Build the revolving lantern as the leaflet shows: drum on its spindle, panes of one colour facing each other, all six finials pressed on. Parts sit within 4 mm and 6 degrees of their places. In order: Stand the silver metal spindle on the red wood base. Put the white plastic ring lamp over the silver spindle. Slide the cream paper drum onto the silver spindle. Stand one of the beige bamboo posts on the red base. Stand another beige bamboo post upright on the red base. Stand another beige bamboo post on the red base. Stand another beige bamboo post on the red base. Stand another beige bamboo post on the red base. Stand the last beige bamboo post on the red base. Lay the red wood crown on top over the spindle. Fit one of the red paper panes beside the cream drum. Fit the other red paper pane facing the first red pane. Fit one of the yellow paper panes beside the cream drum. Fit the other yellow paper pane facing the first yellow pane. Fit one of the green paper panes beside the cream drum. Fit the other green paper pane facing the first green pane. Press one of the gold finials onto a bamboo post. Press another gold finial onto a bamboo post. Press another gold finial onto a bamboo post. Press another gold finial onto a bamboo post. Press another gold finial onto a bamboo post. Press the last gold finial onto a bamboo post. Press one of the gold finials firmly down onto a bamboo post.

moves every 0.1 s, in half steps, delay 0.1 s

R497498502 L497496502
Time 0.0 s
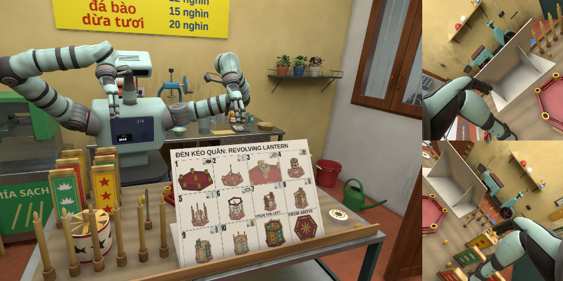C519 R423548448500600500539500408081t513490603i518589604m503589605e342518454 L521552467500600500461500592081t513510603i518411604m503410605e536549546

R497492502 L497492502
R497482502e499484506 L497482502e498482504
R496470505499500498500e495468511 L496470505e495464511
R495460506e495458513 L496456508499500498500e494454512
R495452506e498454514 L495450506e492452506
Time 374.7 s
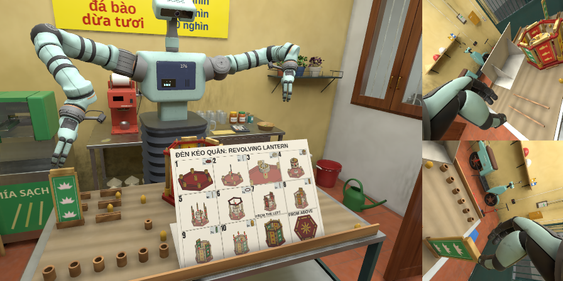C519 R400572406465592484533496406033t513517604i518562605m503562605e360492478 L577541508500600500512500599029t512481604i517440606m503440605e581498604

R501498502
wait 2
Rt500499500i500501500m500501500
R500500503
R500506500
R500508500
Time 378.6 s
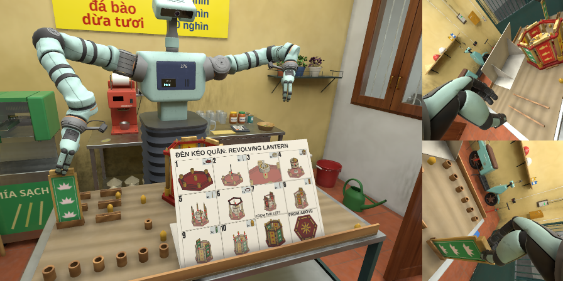C519 R400580406466592484532495406007t512525605i518544606m504545606e363495475 L578541508500600500512500599029t512481604i517440606m503440605e581498604

R499476498i499495497
R500468500503500500500t502513496i499496497m500496498
R501458502
R501448504
R506440508500498500500
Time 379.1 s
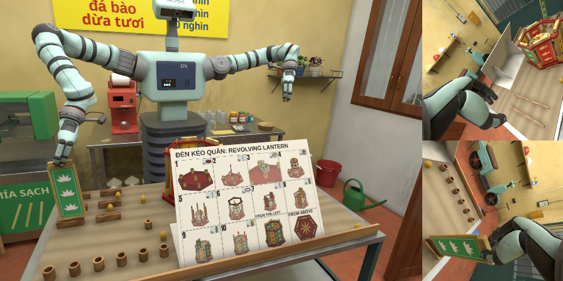C519 R400570405466593485532496405007t514526604i517546606m504545606e361491477 L578541508500600500512500599029t512481604i517440606m503440605e581498604

R516436516501494502500t500512497i500492497m500495498
R526438526501488502500
R538444532500486500500
R543448536500484500500
R543450536503482500500
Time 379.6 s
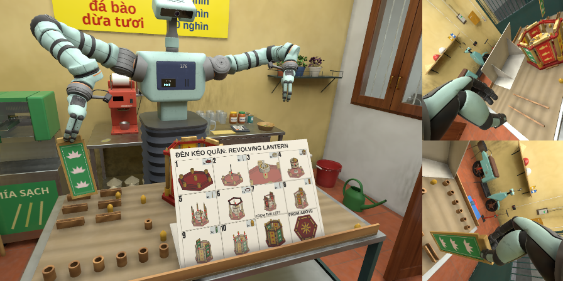C519 R409555412467592481543497410007t514526605i518546605m504545606e358484482 L578541508500600500512500599029t512481604i517440606m503440605e581498604

R543448536503482500500
R543448536500484500500
R541448534500484500500
R541450534503482500500
R543450536503482500500
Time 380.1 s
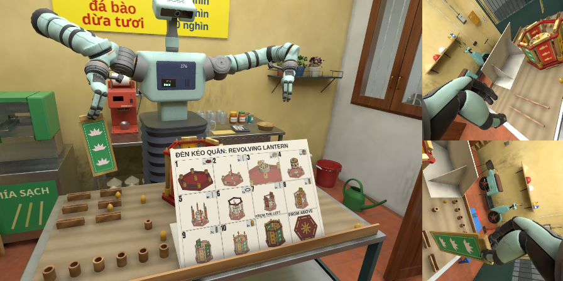C519 R421541422470592476558498418007t514526605i518546605m504545606e358479485 L578541508500600500512500599029t512481604i517440606m503440605e581498604

R544450538500484500500
R542450539500484500500e509476509
R541450537502482499500
R540454535502482499500
R541464537502482499500t499512497i499494498m500494497
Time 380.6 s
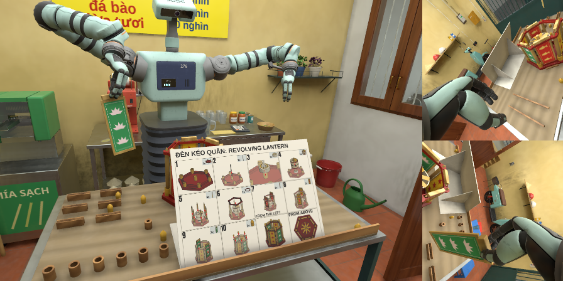C519 R434527433475592472572498430007t513526605i518546605m504545606e360473488 L578541509500600500512500599029t512481604i517440606m503440605e581498604

R542476539501480502500
R545488539500476500500
R545494539502474499500
R546496541500474500500
R548496540500476500500
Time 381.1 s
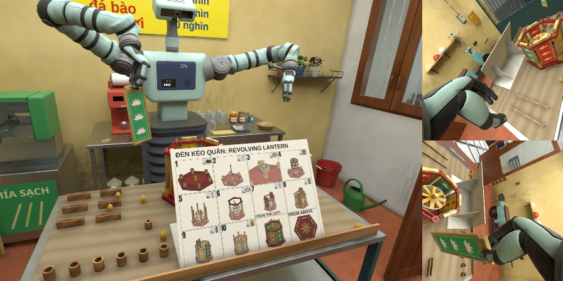C519 R448525444481592466586499449007t513526605i517546606m503545606e364471486 L578541508500600500512500599029t512481604i517440606m503440605e581498604

R548494540502474499500e523486494
R549494541502474499500
R551494540500474497500
R549498539500476497500
R543502533500480500500
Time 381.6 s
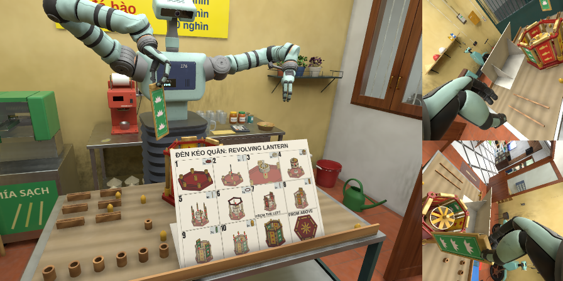C519 R462524455490593463596499470007t513526605i517546606m503545606e372467484 L578541509500600500512500599029t512481604i517440606m503440605e581498604

R534508530500482500500
R522514524502486499500
R512516516502490499500
R506514513499494498500
R503510508499496498500
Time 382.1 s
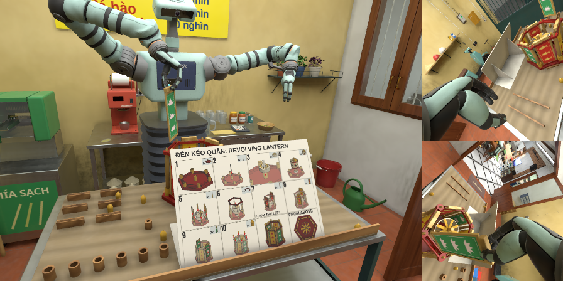C519 R468528459494592462598499480007t513526605i517546606m503545606e376468481 L578541508500600500512500599029t512481604i517440606m503440605e581498604

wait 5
R496498501
hold
hold
hold
R497498502
R497500502498498501500
R497502502497496502500
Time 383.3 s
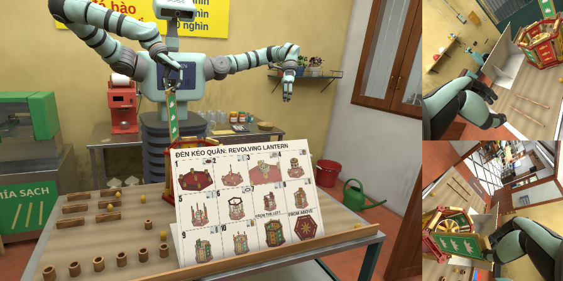C519 R468529459494592462598499481007t513526605i517546606m503545606e377468481 L578541508500600500512500599029t512481604i517440606m503440605e581498604

R500504503495496503500
R500504503495496503500
R500502503496496505500
R498504504496496505500
R498504504497496502500t499511496m500493496
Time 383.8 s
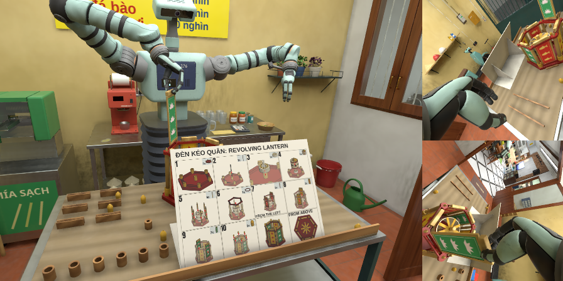C519 R468531460492591459599502485007t513526605i517546606m503545606e378468480 L578541508500600500512500599029t512481604i517440606m503440605e581498604

R498502504497496502500
R497502502
hold
Rm501495498
hold
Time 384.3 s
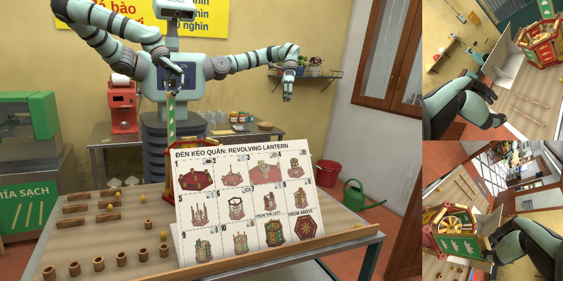C519 R468532460491590457599503487007t513525605i517546606m503545605e379468480 L578541509500600500512500599029t512481604i517440606m503440605e581498604

hold
R498498501
R498502501
R496506501
R496508501
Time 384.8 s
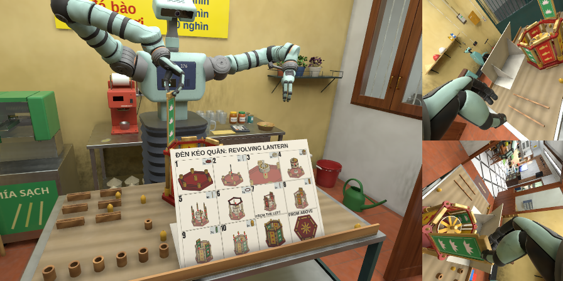C519 R468533460491590457599503487007t512526604i517546606m503545606e379468480 L578541509500600500512500599029t512481604i517440606m503440605e581498604

R498510501
R500510503
R497496502
hold
R496498498
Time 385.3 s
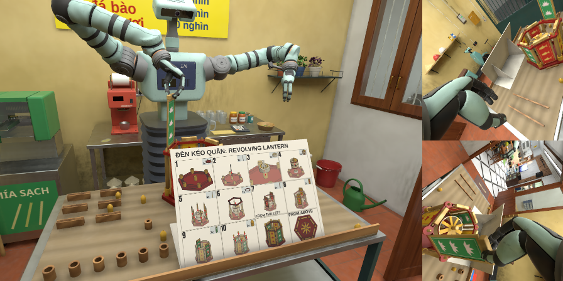C519 R469534460491590457599503487007t512526604i517546605m503545606e380469479 L578541509500600500512500599029t512481604i517440606m503440605e581498604

hold
hold
hold
hold
hold
R497494502
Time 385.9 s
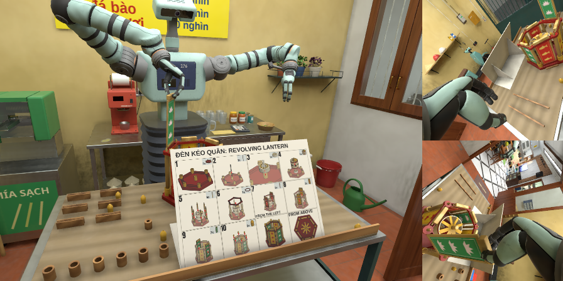C519 R469534460491590457599503487007t512526604i517546605m503545606e379469479 L578541509500600500512500599029t512481604i517440606m503440605e581498604

R497492502
R496494501497500500500
R496496501498500497500
R495496503498500497500
R495496503498500497500
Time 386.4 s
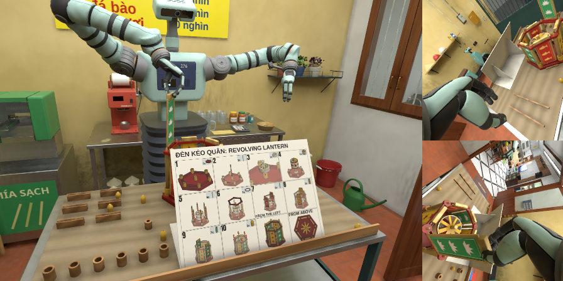C519 R468533460493589456599502487007t512526604i517546605m503545606e379469479 L578541508500600500512500599029t512481604i517440606m503440605e581498604

R495496503497502495500
hold
R495498503498500497500
hold
hold
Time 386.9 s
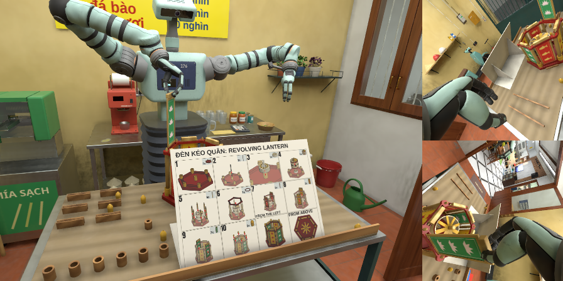C519 R468533460495588454599498486007t512526604i517546605m503545606e377469480 L578541509500600500512500599029t512481604i517440606m503440605e581498604

R497496502
R498498501500502500500
R500502500
R501504502
R498506501
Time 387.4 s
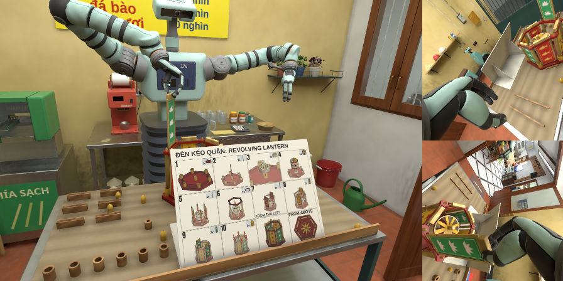C519 R469534460495589454599498485007t512526604i517546605m503545606e378470479 L578541509500600500512500599029t512481604i517440606m503440605e581498604

R497508502
R495508503
R495508503
R497508502t501511497m501494496
R498508501
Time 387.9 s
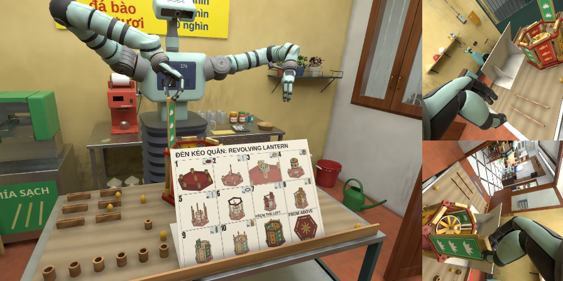C519 R468537460495589454599498485007t512526604i517546605m503545606e379471478 L578541509500600500512500599029t512481604i517440606m503440605e581498604

R498508501
R498508501
R497508502
R496508501
R496510501
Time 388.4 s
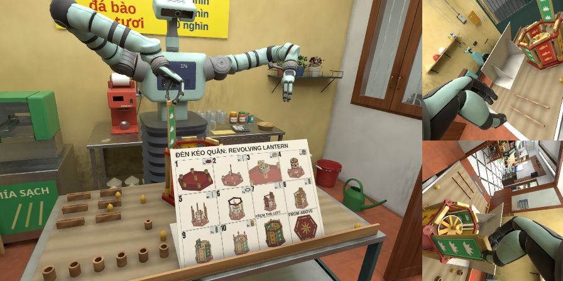C519 R468540460495589454599498485007t512526604i517546605m504545605e380472477 L578541508500600500512500599029t512481604i517440606m503440605e581498604

R497510502
R497510502
R497510502
R497508502
R496506501
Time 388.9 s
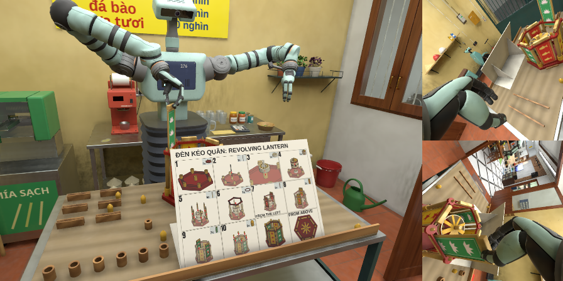C519 R468543460495589454599498485007t512526604i517546605m504545605e380474475 L578541508500600500512500599029t512481604i517440606m503440605e581498604

R496506501
R497508502
R498508501
R497508500
R497508500
